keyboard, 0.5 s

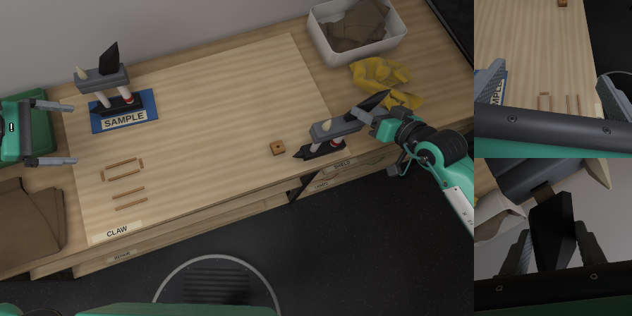R 324 727 383, -44 54 72, -89 -34 -29, 51. L -365 656 285, 76 61 21, 17 12 -98, 110. Base. Camera 1002, 0 94 33, 100 0 0

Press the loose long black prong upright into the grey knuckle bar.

R> a1 f7 s1 x10
